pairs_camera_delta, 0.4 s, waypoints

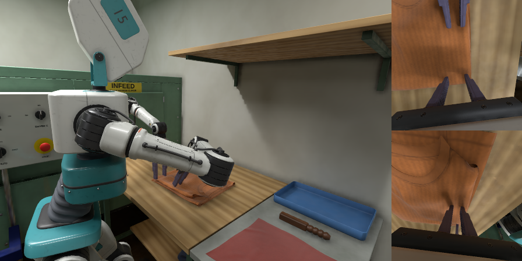R -88 250 995, -41 74 54, -69 13 -71, 21. L -191 240 1110, -3 98 21, -65 14 -75, 49. Base. Camera 1257, 3 -98 -21

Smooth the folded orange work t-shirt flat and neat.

R: position x=+20 y=+14 z=-18 | L: position x=-1 y=+2 z=+1 rotation rx=+0.2 ry=-0.1 rz=+0.2 | base forward=+0 left=+0 turn_left=+0.0
